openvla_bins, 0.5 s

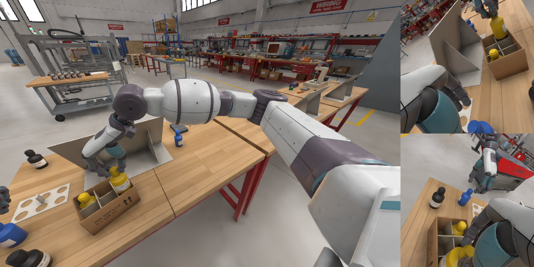R -296 124 455, 0 82 57, -96 16 -23, 20, tips 21 37 153, 30 77 155, 5 79 155. L -619 243 374, 0 82 57, -46 51 -73, 54, tips 21 -21 153, 30 -95 155, 6 -95 155. Base. Head -34 34. Camera 1411, 0 -82 -57

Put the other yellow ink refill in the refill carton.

129 141 137 128 129 127 12 127 128 128 128 128 128 128 128 128 128 129 128 128 128 128 115 128 128 128 128 128 128 128 128 128 128 128 128 128 128
